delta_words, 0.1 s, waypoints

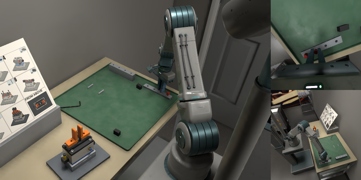R 202 884 1148, 0 100 0, -57 0 82, 12. Base. Camera 922, 5 62 79, 100 -8 0

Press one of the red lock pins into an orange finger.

R left 1 up 93 near 1 tipaway 0 close 12 B500500500
